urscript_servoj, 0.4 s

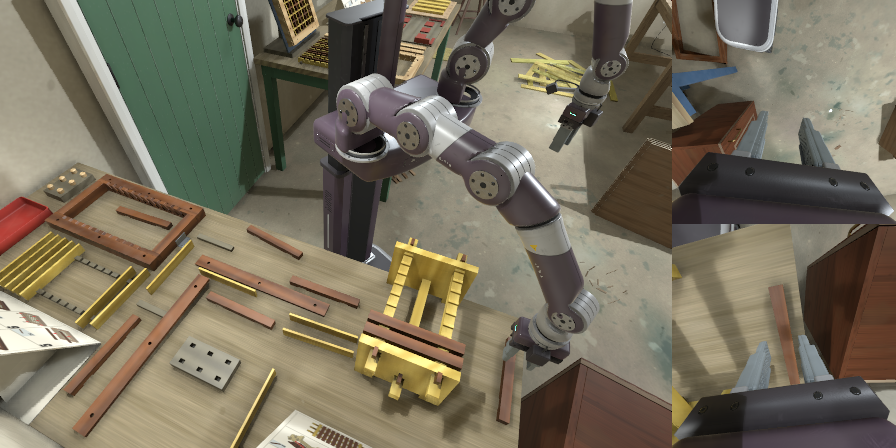R joints -1 81 0 54 -1 45 65, 598 -180 75, 0 -1 -100, 90 44 0, 40. L joints 27 19 9 126 0 26 -28, 333 329 274, 0 0 -100, 0 100 0, 44. Torso joints 829. Base. Camera 549 -688 845, -50 43 -75, 64 77 2
servoj([-0.0187, 1.4206, -0.0010, 0.9352, -0.0118, 0.7814, 1.1387]) # right
rq_move(145) # right
servoj([0.4788, 0.3245, 0.1627, 2.2053, 0.0070, 0.4482, -0.4894]) # left
rq_move(135) # left
set_torso([0.829])
set_base([0.000, 0.000, 0.0000])

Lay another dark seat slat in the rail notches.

servoj([-0.0127, 1.5226, -0.0147, 0.8413, 0.0050, 0.7880, 1.1211]) # right
